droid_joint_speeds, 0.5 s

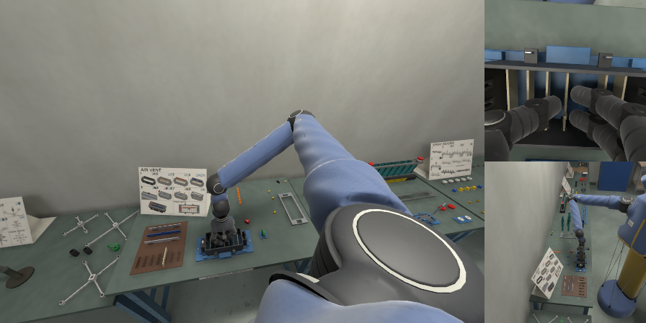R joints 85 52 -119 126 -63 -20 101, 512 -274 58, -2 3 -100, 52 85 1, 9, tips 0 -16 176, 15 16 178, -15 16 177. Torso joints 900. Base. Camera 123 -65 875, 61 -52 -60, -65 -76 0

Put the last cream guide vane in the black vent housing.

[0.16, -0.19, 0.10, 0.04, -0.16, 0.18, 0.27, 0.92, 0.000, -0.002, 0.001, 0.000, 0.000, 0.000, 0.000, 0.000, 0.000, -0.002, 0.000, 0.000, 0.002]
